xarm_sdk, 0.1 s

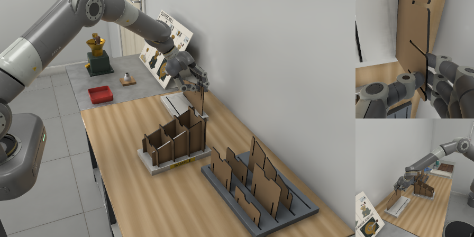R 693 472 142, 54 -7 -84, 82 27 50, 0, tips 0 3 169, 30 21 181, 0 21 182, -30 21 182. Camera 415 -767 825, 13 83 -55, 99 -16 -1
arm.set_servo_cartesian([693.5, 471.6, 141.7, 149.3, 11.8, 101.4])
arm.set_gripper_position(0)
arm.move_thumb(0.0, 3.5, 169.3)
arm.move_index(30.3, 21.1, 181.5)
arm.move_middle(0.0, 21.1, 181.6)
arm.move_ring(-30.3, 21.2, 181.6)

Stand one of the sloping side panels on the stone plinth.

arm.set_servo_cartesian([692.9, 472.9, 136.9, 149.3, 12.7, 101.3])
arm.move_thumb(0.0, 8.6, 168.1)
arm.move_index(30.3, 10.0, 177.6)
arm.move_middle(0.0, 9.9, 177.6)
arm.move_ring(-30.3, 9.9, 177.6)
